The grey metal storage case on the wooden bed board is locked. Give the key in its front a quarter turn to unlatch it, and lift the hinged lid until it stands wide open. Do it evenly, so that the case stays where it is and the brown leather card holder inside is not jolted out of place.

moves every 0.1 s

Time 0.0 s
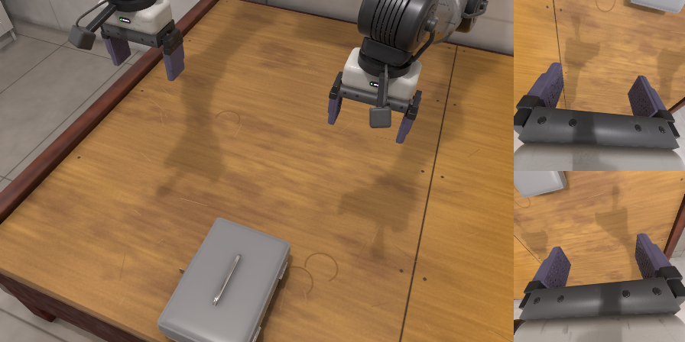C550 R455602392501600499408501540094e452583469 L543611365500600499408500540094e588592426

R500500500500500500460
R500500500500501499460
R500501499501502498460e497498499
R500502498502505496500e493496497
R499502497503507493460e491495496
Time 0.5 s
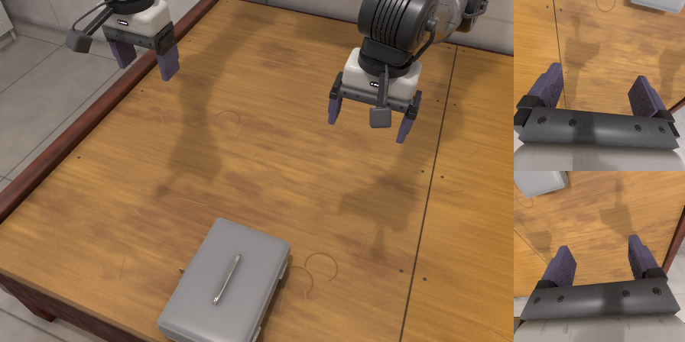C550 R456602391505600501410504544071e451583468 L543611365500600499408500540094e588592426

R499503497503510491460e492494496
R500503496504512489460e493494495
R501504495505513488500e494494494
R501504494505513488500e494495494
R500503494505513488500e494495495
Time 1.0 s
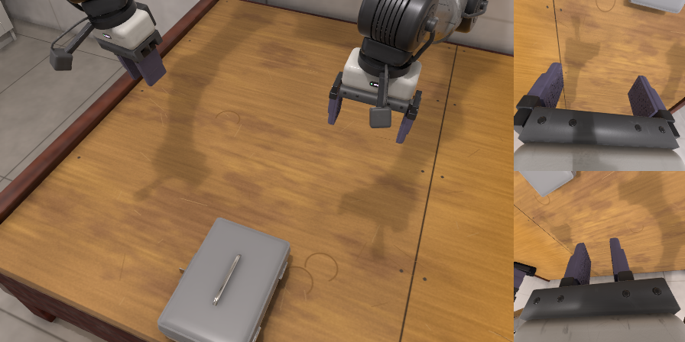C550 R456604389526596506425517564026e447580466 L543611365500600499408500540094e588592426

R500504495504513488500e494495496
R500504495504513488500e493495498
R500504495505513488500e493495498
R500503495505513488500e493495498
R500503495505513488500e494495499
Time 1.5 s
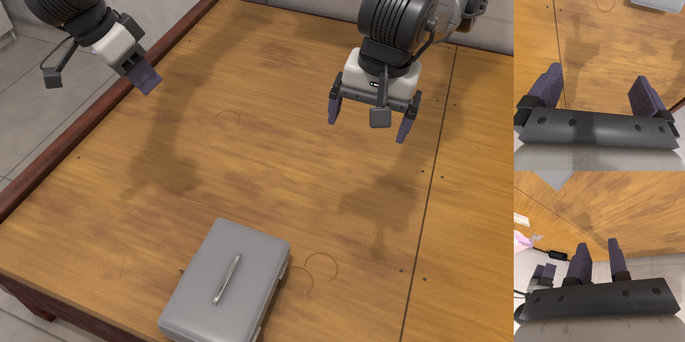C550 R455606386548587505447525581026e443577464 L543611364500600499408500540094e588592426

R500503494505513489500e494496499
R500503494504513489500e497498499
R499502494504514488500e502501499
R500502494505514488500e505502498
R500502493505513488500
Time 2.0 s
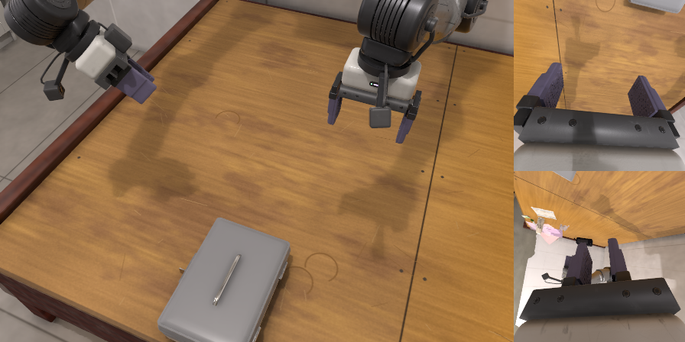C550 R455608383566575498474525593026e443576463 L543611365500600499408500540094e588592426

R500502492504513488500
R499502493504513488500
R499503494505513488500
R499503493505513488500
R499503493505513489500
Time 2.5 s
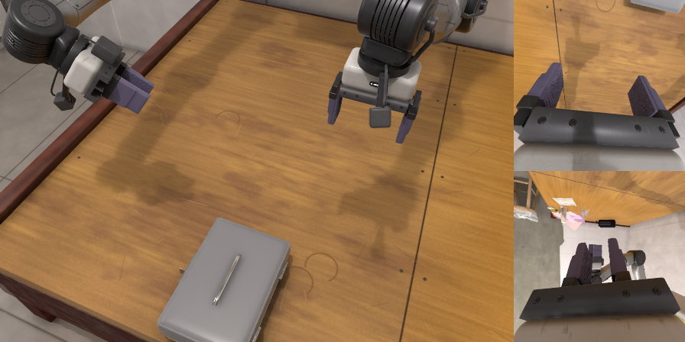C550 R454609379579559486503520598026e446577461 L543611365500600499408500540094e588592426

R498503493505513489500
R498503493505513488500
R499503493504514488500
R499503493504514489500
R499503494504512489500
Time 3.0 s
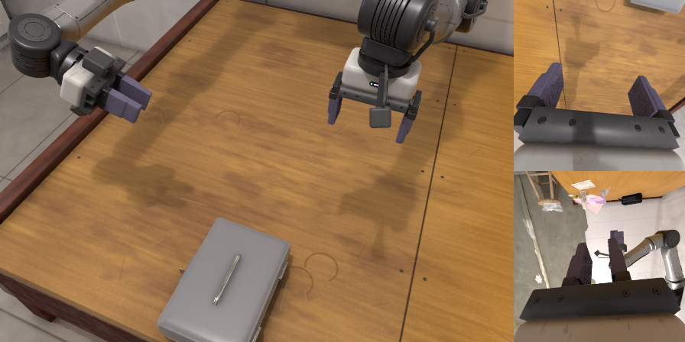C550 R454611375585543470530508595026e450579461 L543611365500600499408500540094e588592426

R499502494504510491500
R499501495503508493500
R499501497502506495500
R499501499
R500500499500501499500
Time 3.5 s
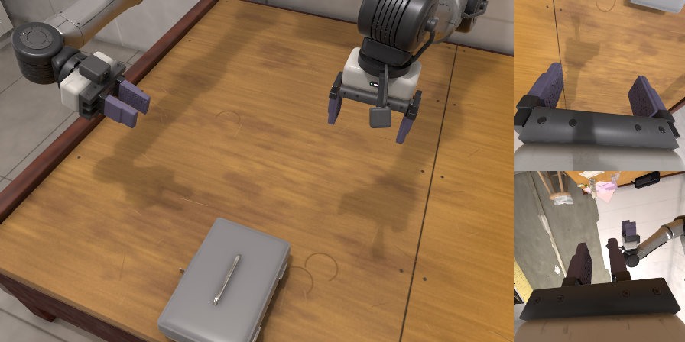C550 R453611374585536463540501592026e452580461 L543611365500600499408500540094e588592426

R500500499
hold
hold
R500501500 L500501500
R500505500e500505500 L500505500e500505500
R500510500e500511500 L500510500e500511500
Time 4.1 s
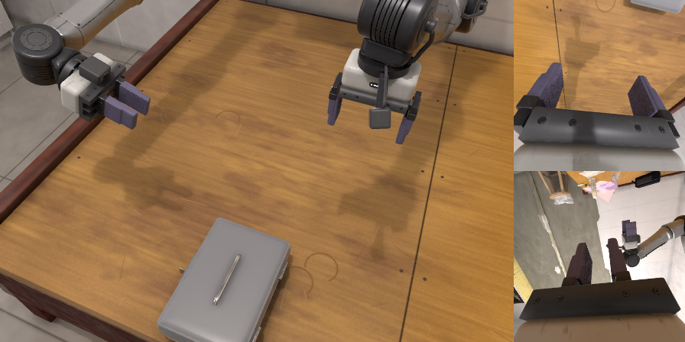C550 R453612374585536462540501592026e452581461 L543612364500600499408500540094e588593426

R500515500e500517501 L500516500e500516500
R500519501e500520500 L500520500e500520500
R500524500e500521500 L500524500e500522501
R500528500e500521498 L500527500e501522502
R500525500e500521499 L500525500e501522501
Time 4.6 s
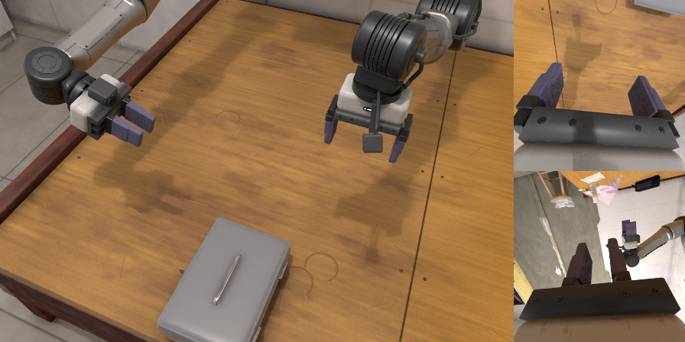C550 R453624374585536462540501592026e452591461 L543624364500600499408500540094e588603427

R500522500e500521500 L500522500e501522500
R500521500e500521500 L500520500e500521500
R500521500e500521500 L500521500e500521500
R500520500e500521500 L500520500e500521500
R500521500e500521500 L500521500e500521500
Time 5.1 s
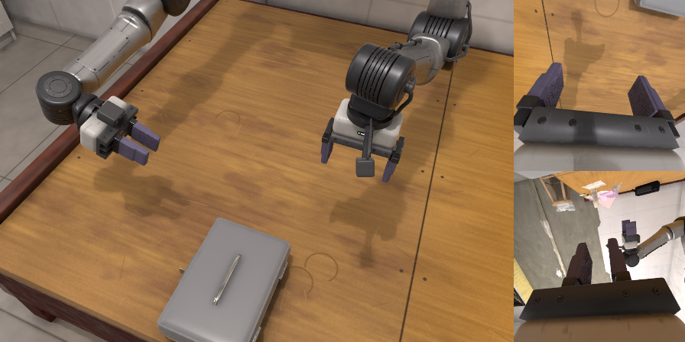C550 R453635374585536462540501592026e452602461 L543635365500600499408500540094e588614427

R500521500e500521500 L500520500e500521500
R500521500e500521500 L500521500e500521500
R500520500e500521500 L500520500e500521500
R500521500e500521500 L500521500e500521500
R500521500e500521500 L500521500e500521500
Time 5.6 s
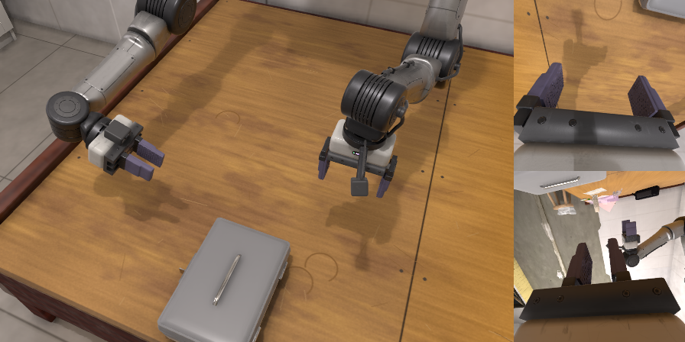C550 R453646374585536462540501592026e452613461 L543646364500600499408500540094e588625427

R500521500e500521500 L500522500e500521500
R500521500e500521500 L500521500e500521500
R500520500e500521500 L500520500e500521500
R500520500e500521500 L500520500e500521500
R500520500e500521500 L500520500e500521500
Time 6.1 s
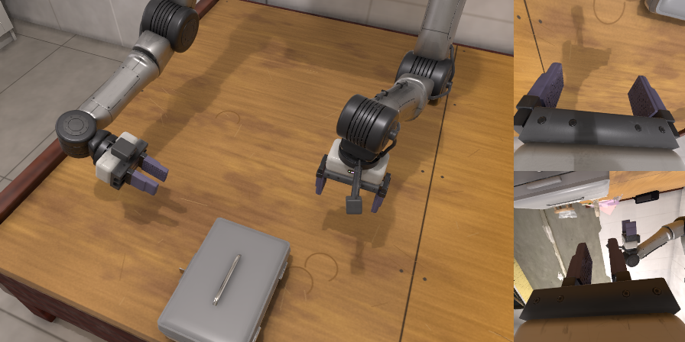C550 R453657374585536462540501592026e452624461 L543657365500600499408500540094e588636427

R500521500e500521500 L500521500e500521500
R500521500e500521500 L500521500e500521500
R500519500e500521501 L500518500e500521499
R500514500e500522502 L500514500e499521498
R500509500e500515501 L500509500e499514499
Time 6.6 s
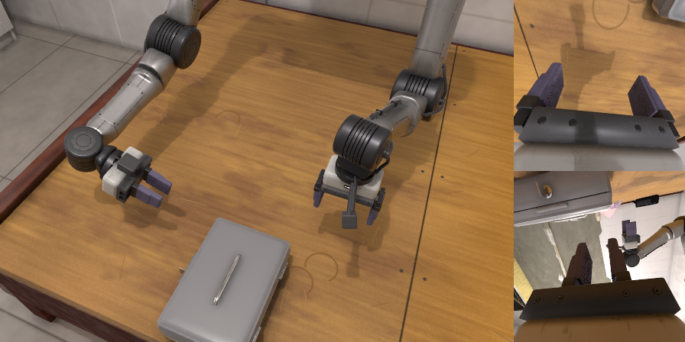C550 R453667374585536462540501592026e452635461 L543667365500600499408500540094e588647426

Re500506500
hold
hold
hold
hold
hold
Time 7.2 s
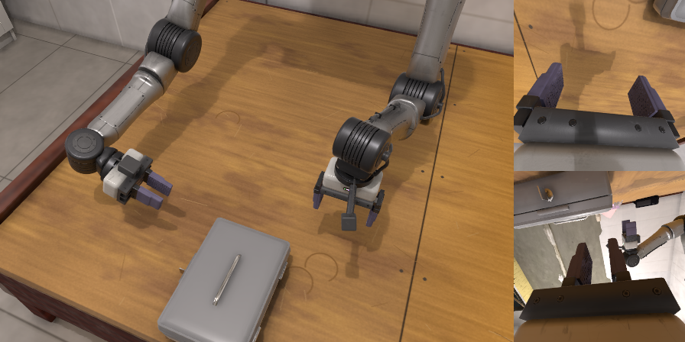C550 R453668374585536462540501592026e452637461 L543668365500600499408500540094e588649426

R499500501 B500500501
R498500502500501500500 B500500502
R497501502 B500500504
R496501503500501500500 B500500505
R495500504500501500500 B500500506
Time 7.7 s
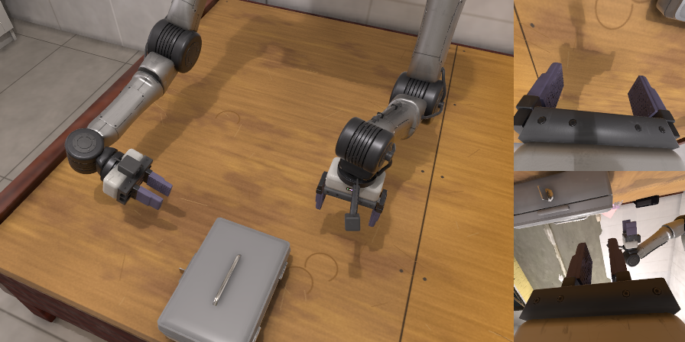C550 R453668374585536462540501592026e452637461 L545668365500600499408500539094e589649427

R494500505500502500500 B500500507
R493500506 B500500509
R492501507500502500500 B500500510
R491500507500502500500 B500500511
R491500508500502500500 B500500512
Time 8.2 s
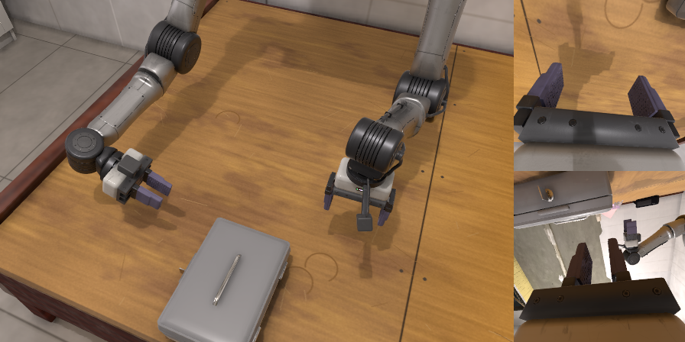C550 R453668374585536462540501592026e452638462 L549668365500600499406500535094e591649428

R490500508500503500500 B500500513
R489501509500503500500 B500500514
R488500510500503500500 B500500515
R488500511500503500500 B500500516
R487500511500504500500 B500500517
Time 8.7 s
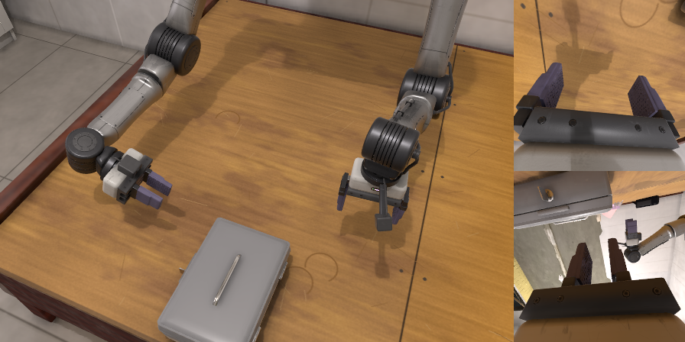C550 R453668374585536462540501592026e451640463 L555668365500600499405500530094e594649431

R486500511500504500500 B500500518
R485501513500504500500 B500500519
R484500513500503500500 B500500520
R484500514500504500500 B500500520
R484500514500504500500 B500500521
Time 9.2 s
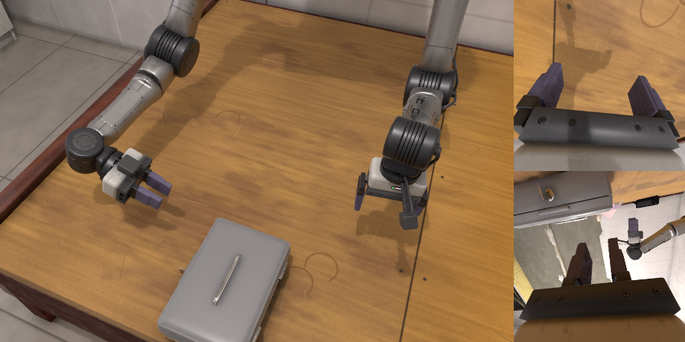C550 R453668374585536462541501591026e450642463 L564668366500600499403500523094e597649434

R483501515500504500500 B500500522
R483500514500504500500 B500500522
R483500515500505500500 B500500523
R482500515500505500500 B500500524
R481500516500505500500 B500500524
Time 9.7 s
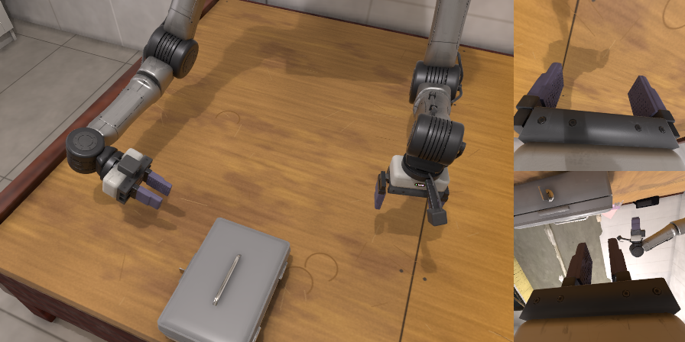C550 R453668374585536462540501591026e449643464 L574668368500600499401500515094e602649439

R481500516500505500500 B500500524
R481500517500505500500 B500500525
R481500517500505499500 B500500525
R480500516500505499500 B500500525
R480501517500505500500 B500500526
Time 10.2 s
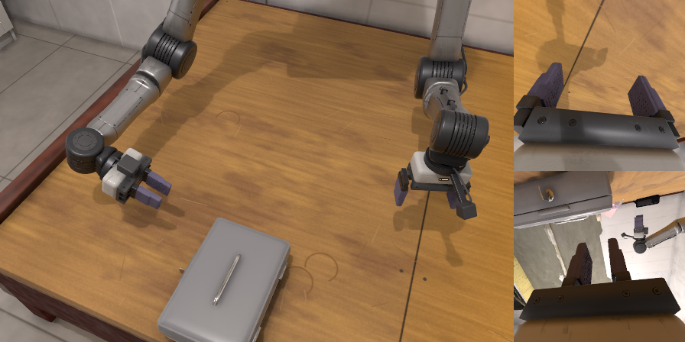C550 R452668374585536462541501591026e448644464 L585668371500600499400500506094e606649444

R480500517500505500500 B500500526
R480500517500505500500 B500500526
R481500517500505500500 B500500525
R481500517500505500500 B500500526
R480500517500505500500 B500500526
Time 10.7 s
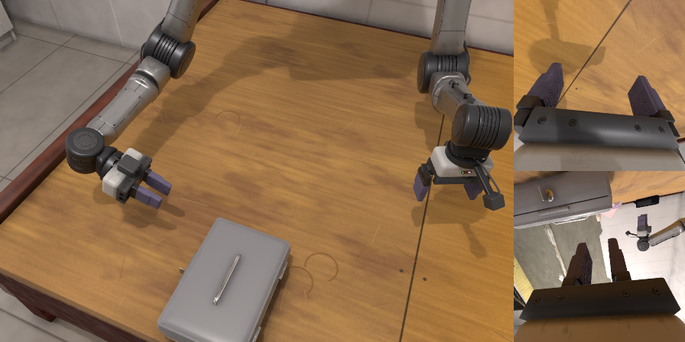C550 R453668374585536462540501592026e448644465 L596668376500600499400500496094e609649450

R481500516500505500500 B500500525
R481500516500505500500 B500500525
R481500516500505500500 B500500525
R481500516500505500500 B500500524
R482500516500505500500 B500500524
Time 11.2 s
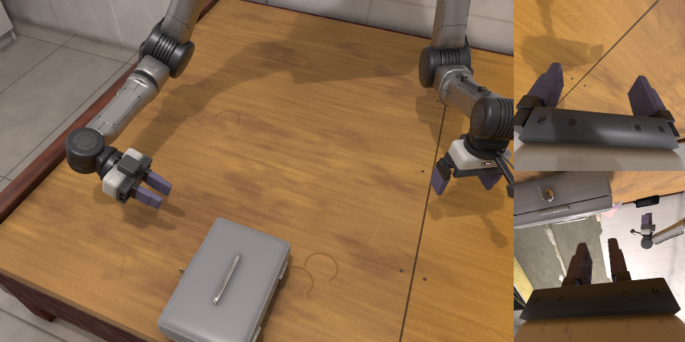C550 R453668374585536462541501591026e447643465 L606668380500600499401500487094e612649456

R482500516500505500500 B500500523
R482500515500504500500 B500500523
R483501514500504500500 B500500522
R483500514500504500500 B500500522
R484500514500504500500 B500500521
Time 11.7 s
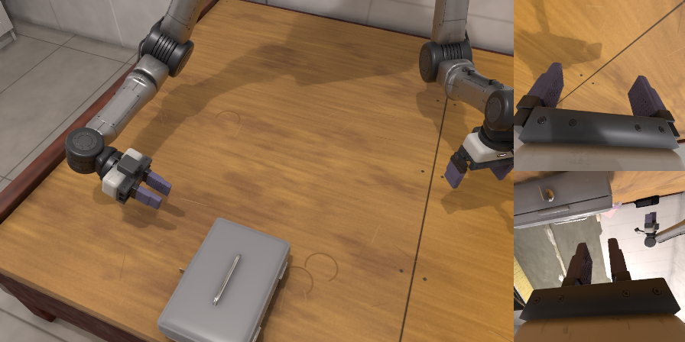C550 R453668374585536462540501591026e447642465 L613668385500600499402500479094e615649462

R484500514500504500500 B500500520
R485500513500504500500 B500500519
R486500512500504500500 B500500519
R487500511500504500500 B500500518
R488500511500503500500 B500500517
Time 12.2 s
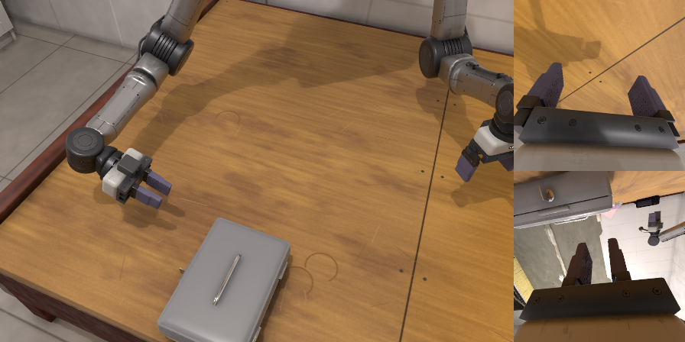C550 R453668374585536462541501591026e447642465 L621668391500600499404500472094e616649467

R488500510500503500500 B500500516
R488500509500503500500 B500500515
R489500509500503500500 B500500514
R490501508500502500500 B500500512
R491501508500502500500 B500500511
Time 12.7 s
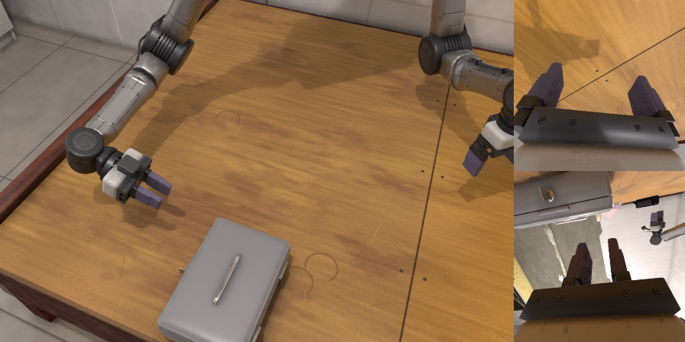C550 R453668374585536462540501592026e447641465 L626668395500600500406500467094e617649471

R492500506500502500500 B500500510
R493500506500502500500 B500500510
R494500505500502500500 B500500509
R495500504 B500500507
R496500503500501500500 B500500505
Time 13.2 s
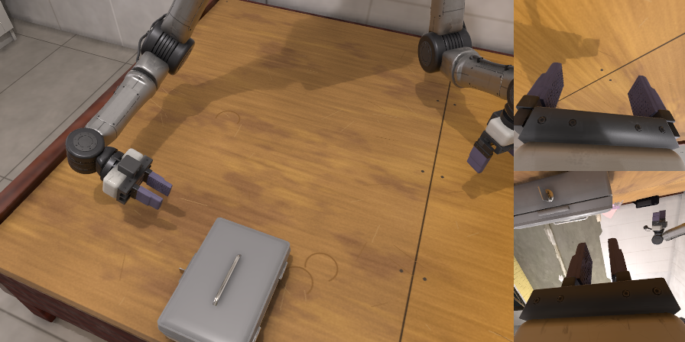C550 R453668374585536462540501592026e447640464 L629668398500600500407500464094e618649473

R496500503 B500500504
B500500503
R499500501
R499500501
hold
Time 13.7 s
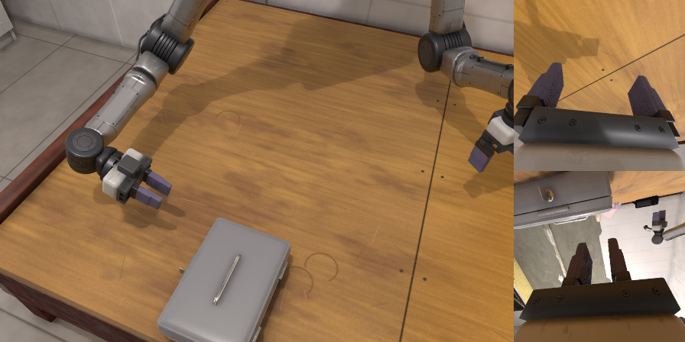C550 R453668374585536462540501592026e447640464 L629668398500600500407500463094e618649474

hold
hold
hold
R500502498
R501504495
R502508490
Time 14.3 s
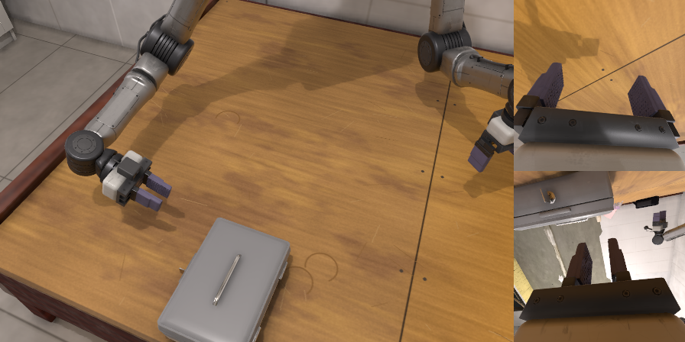C550 R453669373585536462540501592026e447640463 L629668398500600500407500463094e618649474

R502511486
R503514482
R504516480
R504517479
R503517479
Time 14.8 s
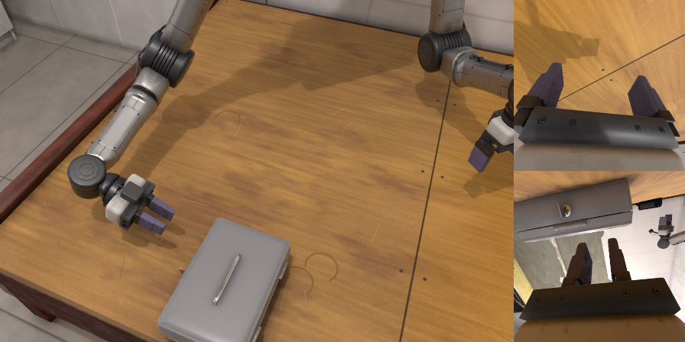C550 R454677363586536463540501592026e448641453 L629668398500600500407500463094e618649474

R503517479
R503517479
R503517479
R503517479
R502515481
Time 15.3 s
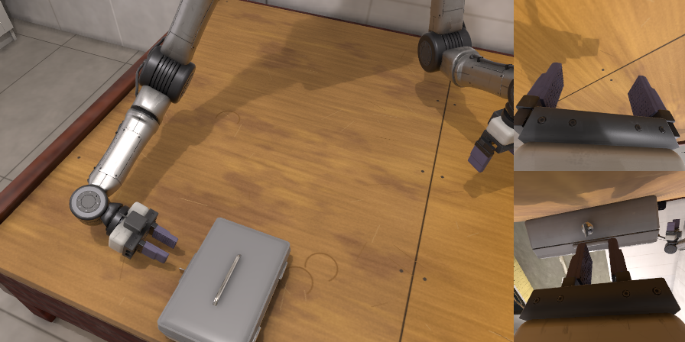C550 R456687352586536463540501592026e451640438 L629668398500600500407500463094e618649474

R502513485
R501509489
R500506493
R500503497
hold
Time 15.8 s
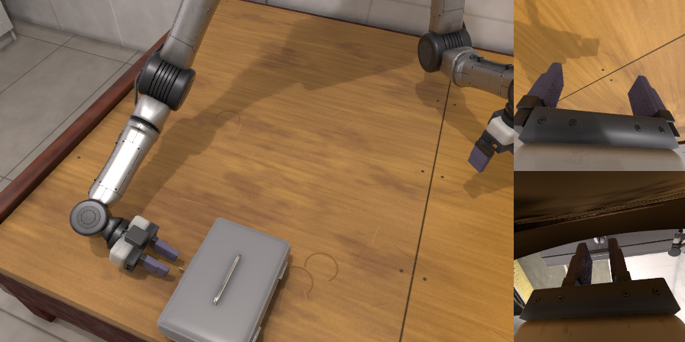C550 R456690348585536462540501592026e452639429 L629668398500600500407500463094e618649474

hold
R502501500500500500489
R504502498
R507503496
R509504495501501501500
R510504495
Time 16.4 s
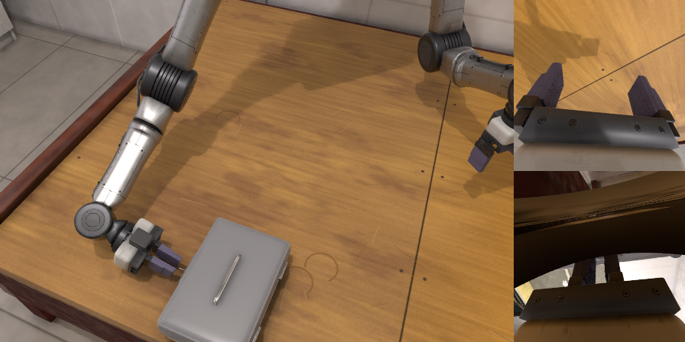C550 R459691346585537462540501591015e453639429 L629668398500600500407500463094e618649474

R510504496
R507503497
R505502498
hold
hold
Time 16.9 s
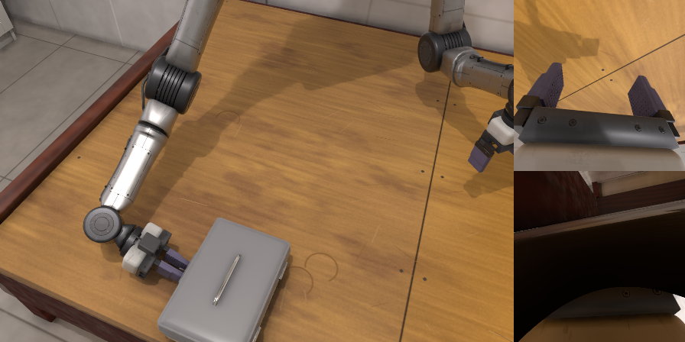C550 R462693345585537462541501591015e455640428 L629668398500600500407500463094e618649474

R500500500
hold
R500500500500499500496
hold
hold
hold
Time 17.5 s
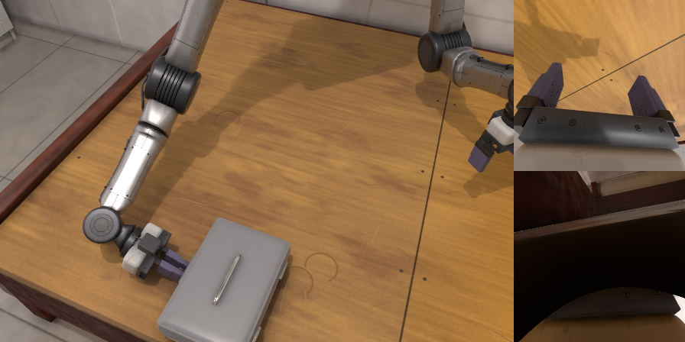C550 R462693345585537463540501592011e455640427 L629668398500600500407500463094e618649474

R500500500501501501497
hold
R500500500500500500497
R500500500
hold
hold
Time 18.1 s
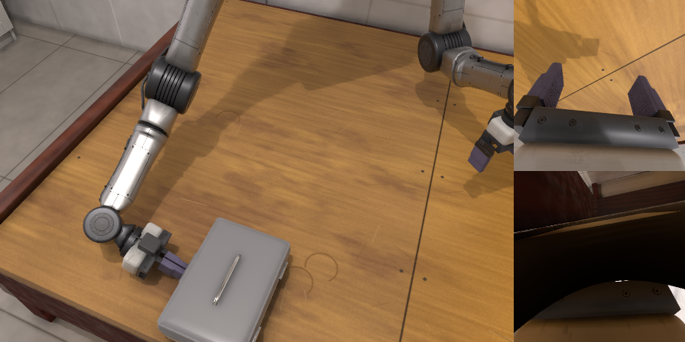C550 R462693345585538463540500592002e455640428 L629668398500600500407500463094e618649474

R500500500498499500500
R500500500497498501500
R500500500495498502500
R500500500494498502500
R500500500494497503500
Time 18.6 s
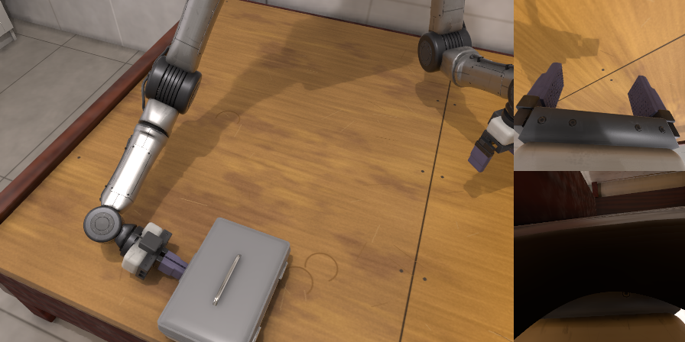C550 R462693345585537462538509592002e455640428 L629668398500600500407500463094e618649474

R500501500494496503500
R500501500495497502500
R500501500497498501500
R500501500498498501500
R500501500497498501500
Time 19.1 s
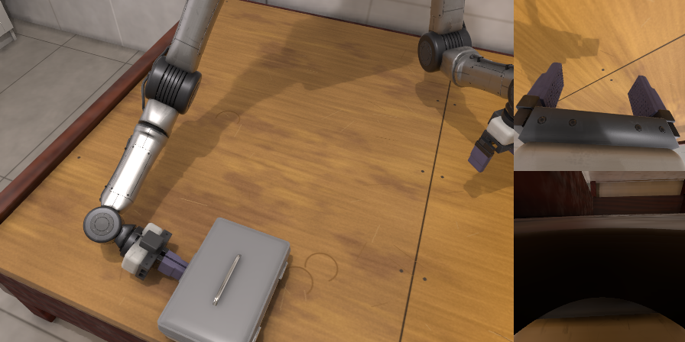C550 R462693345585537462534516593003e455640428 L629668398500600500407500463094e618649474

R500501500497498502500
R500500500498498502505
R500500500498498502500
R500500500497498501500
R500500500497498501500
